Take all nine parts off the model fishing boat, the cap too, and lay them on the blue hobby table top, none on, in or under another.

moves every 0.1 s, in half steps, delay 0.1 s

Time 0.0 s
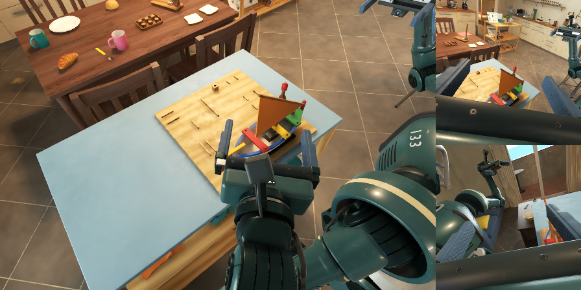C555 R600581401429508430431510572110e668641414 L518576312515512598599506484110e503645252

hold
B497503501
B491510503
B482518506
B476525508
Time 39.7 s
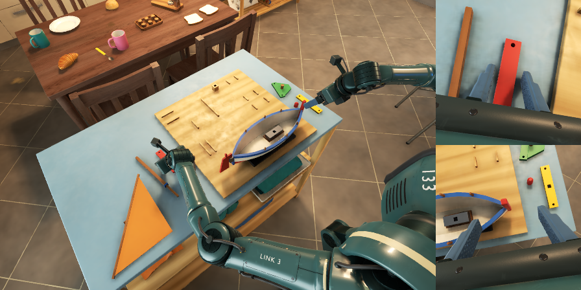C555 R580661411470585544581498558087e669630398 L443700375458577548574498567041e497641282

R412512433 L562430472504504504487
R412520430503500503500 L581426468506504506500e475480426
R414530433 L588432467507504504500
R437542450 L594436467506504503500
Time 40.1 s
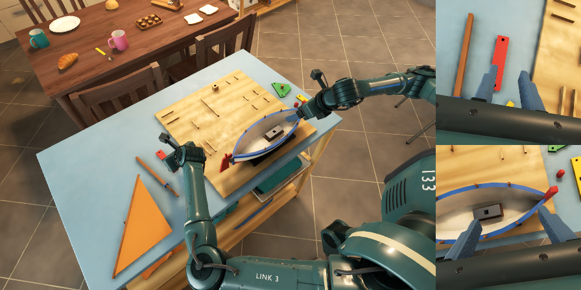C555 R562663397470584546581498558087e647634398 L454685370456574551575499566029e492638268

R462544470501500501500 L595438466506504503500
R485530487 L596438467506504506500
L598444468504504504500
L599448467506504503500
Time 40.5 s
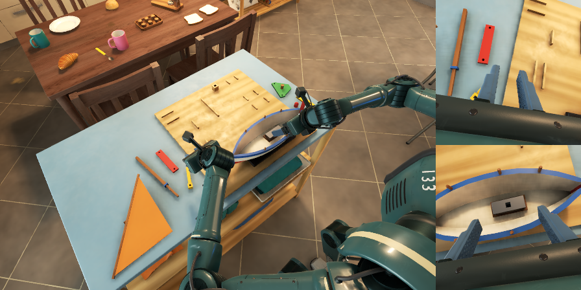C555 R552671390469583547582498558087e637639394 L474672362455570556577499564028e490636257

L601452466506504503500
L604460466506504506500
L601476466506502506500e504510507
L579504475504502501500e506514506
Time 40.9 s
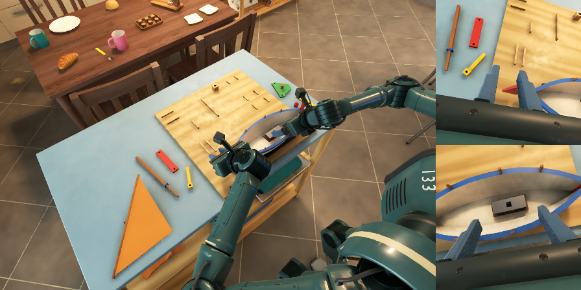C555 R552671390469583546581498558087e637639394 L495662355455566560579499561028e490635254

L550528485503502500500
L524528493
hold
R500500500
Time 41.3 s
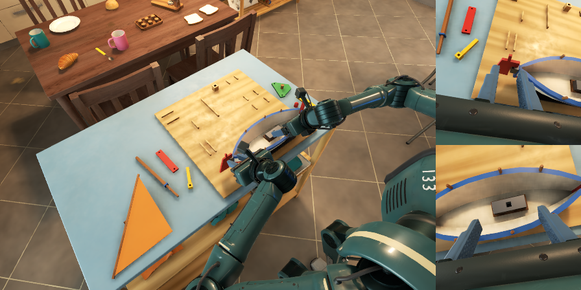C555 R552671390469583546581498558087e637639394 L507665351455564562580498560028e491639255

hold
hold
hold
R490524513503498500500 L489512514499500501500
R480548525 L479524527499500504500
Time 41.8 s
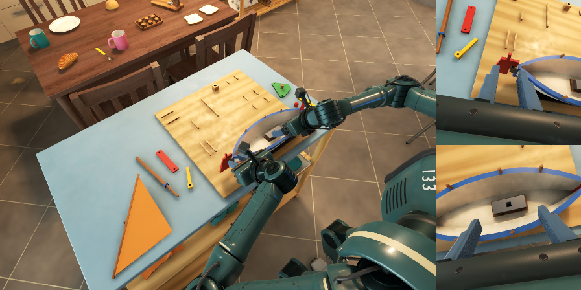C555 R552671390469583547581498558087e637639394 L507665351455564562580498560028e491639255

R476560532 L477530531
R477556531501500501500 L481528527
R481544524 L486522520e500500511
R489530517 L489514514e496492510
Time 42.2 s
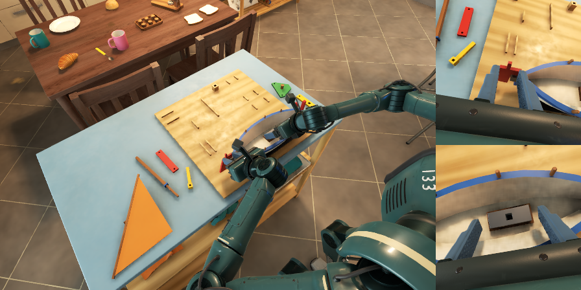C555 R547683396469582548581497558087e637642392 L502671357454564561580500560028e492641258

R494514508 L494506508500500500500
hold
hold
R501500499500500500460 L500500500500500500472
R500502500500500500460
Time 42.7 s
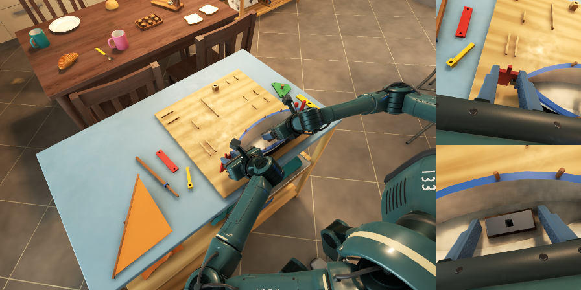C555 R546686398468582548581497559087e636644392 L501672359454564561580500560028e492640259

R500502500500500500460
R500500500500500500460
R500500500500500500460
R500500500500500500490
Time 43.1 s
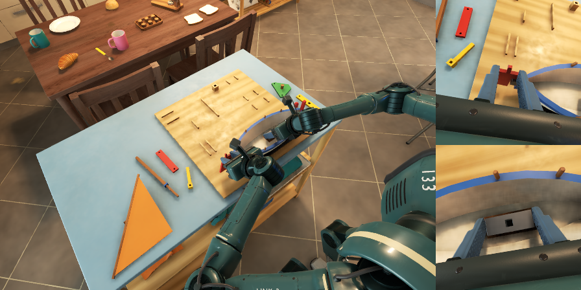C555 R546686398468582548581497559070e636644392 L501672359454564561580500560028e492640259

R500500500500500500490
R500500500500500500490
hold
hold
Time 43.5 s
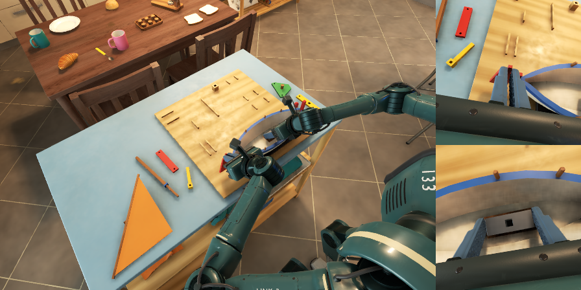C555 R546686398468582548581497559070e636644392 L501672359454564561580500560005e492640259

hold
hold
R500486500 L500492500
R500468500 L500482500
R497446500 L500468500
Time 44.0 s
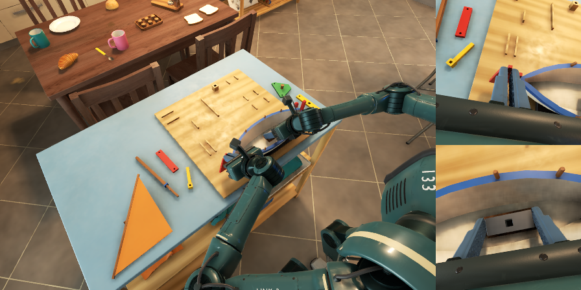C555 R546686398469582548581497559070e636643392 L501672359454564561580500560005e492640259

R499432499 L499460499
R499430499 L497460500
R499440499 L499466499
R499464499 L501478501
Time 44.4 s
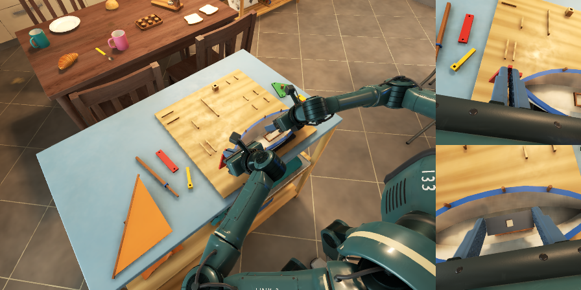C555 R546673398468582548581497559070e635639394 L501665359454564561580500560005e491637260

hold
L500500500
hold
R506496500 L499502499499502501500
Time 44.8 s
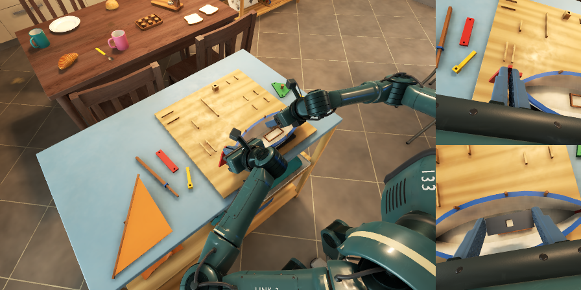C555 R546669397468582547581497559070e634637395 L501662359454564561580500560005e490637261

R525480497 L494508491491508503500
R552464493 L489514483483514505500
R581470494 L486516477476520507500
R600490500e593490518 L487518479472524508500
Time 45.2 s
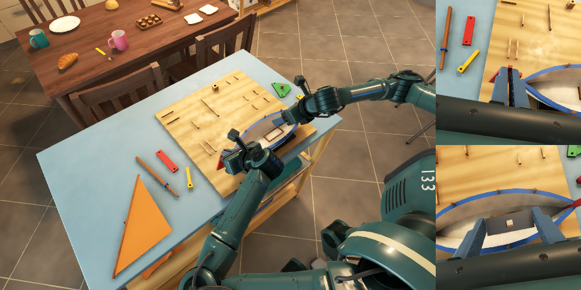C555 R553664397468582548581498559070e638636396 L500664357456568559584507554005e490635259

R609508511 L487518479470524510500
R609518519 L487518479472524508500
R606526528 L486518477472524508500
R600532536 L487518479472526508500
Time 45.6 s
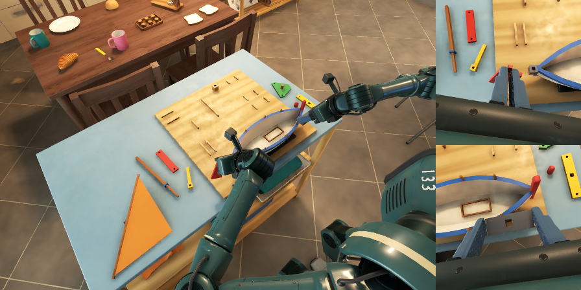C555 R575666399468582548581497559070e660634398 L497668352461577551591522536005e488631256

R590538546 L487518479470526510500
R582544555 L486518477470524510500
R572552561 L486516477470524510500
R563560564 L487518479470524510500
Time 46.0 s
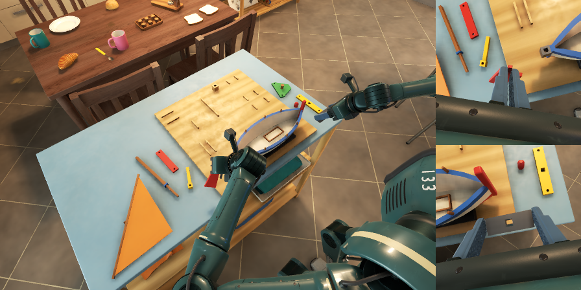C555 R594675410468582548581497559070e684631393 L494671347464584541593534513005e487628255

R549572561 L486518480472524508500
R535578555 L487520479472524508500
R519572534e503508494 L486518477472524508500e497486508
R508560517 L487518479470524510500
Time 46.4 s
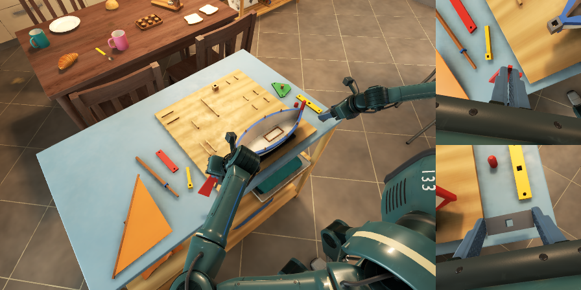C555 R603690422468582548581497559070e694629388 L491675343465589529591540488005e487626256

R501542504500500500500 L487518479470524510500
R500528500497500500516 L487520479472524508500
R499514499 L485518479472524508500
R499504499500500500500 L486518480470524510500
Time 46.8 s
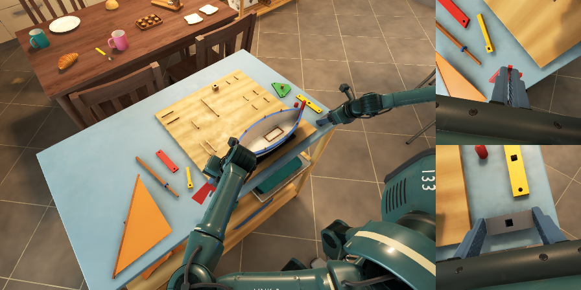C555 R604698423468582547581497559075e693631388 L489679339463591517584541464005e486624258

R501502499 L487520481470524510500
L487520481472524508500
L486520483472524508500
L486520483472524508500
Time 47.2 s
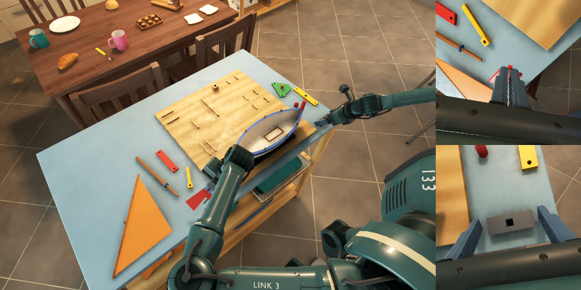C555 R604699423468582548581497559086e693632388 L486683335459591504573536442005e486624261

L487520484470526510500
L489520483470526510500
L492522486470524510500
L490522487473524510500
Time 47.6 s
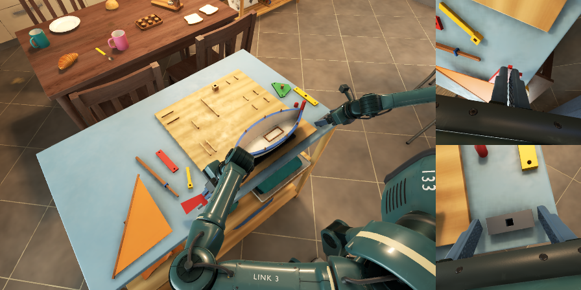C555 R604699423468582548581497559086e693632388 L483688331452588493558526423005e487624265

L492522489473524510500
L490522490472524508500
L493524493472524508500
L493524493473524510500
